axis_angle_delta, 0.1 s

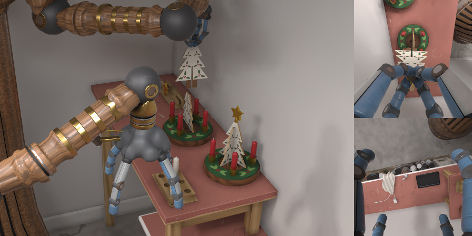R 677 -41 342, 0 0 -100, 0 100 0, 195, tips 0 -110 179, 109 0 179, 0 109 179, -109 0 179. L 341 687 406, 0 1 -100, 14 -99 -1, 5, tips 0 12 177, 11 2 177, -1 -12 178, -12 -3 178. Base. Camera 1312 -848 1147, -48 72 -51, 82 57 3

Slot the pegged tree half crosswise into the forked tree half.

right position: -0.1 0.0 0.1; rotation: 0.39 -0.92 -0.02 0.1
left position: -0.1 0.0 -0.7; rotation: -0.72 -0.39 -0.57 0.4; gripper: 0.0; thumb: -0.1 -1.9 -1.3; index: -2.4 -1.0 -1.7; middle: 0.1 3.0 -2.2; ring: 3.1 1.1 -2.2
